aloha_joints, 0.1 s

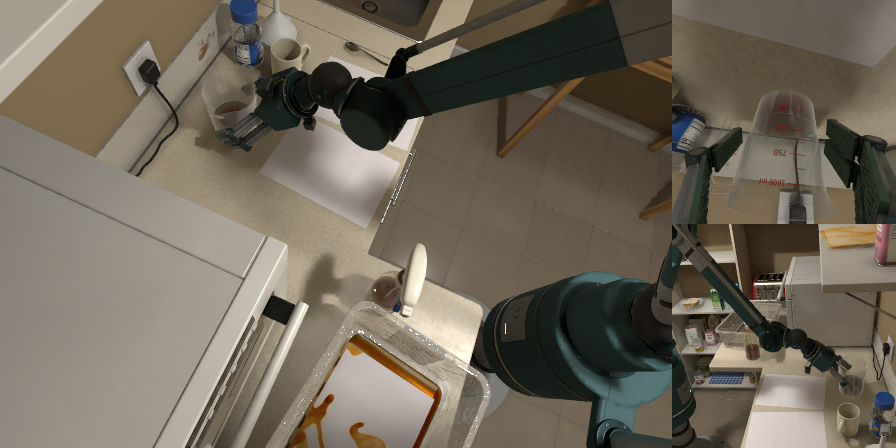R joints 9 34 144 12 46 -23, 995 -111 65, 71 4 -70, -12 99 -7, 134. Torso joints 180. Camera 637 363 858, 4 -38 -93, -91 -39 12
[0.163, 0.599, 2.506, 0.217, 0.801, -0.402, 0.82, 0.180]

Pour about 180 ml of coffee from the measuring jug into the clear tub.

[0.160, 0.621, 2.509, 0.213, 0.804, -0.399, 0.82, 0.180]
